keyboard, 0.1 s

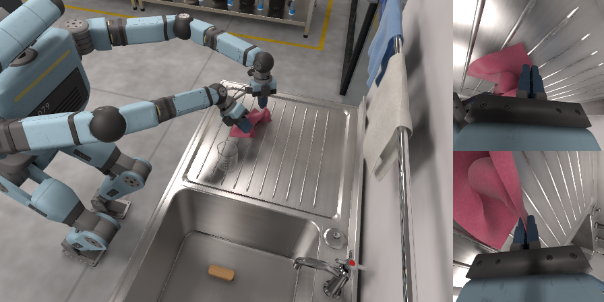R 79 882 860, 64 73 -22, 53 -63 -57, 2. L 147 886 997, 5 98 -20, 98 0 22, 2. Camera 1831, 0 76 65, 100 0 0

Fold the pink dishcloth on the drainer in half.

R> x2 L> a1 w1 x2
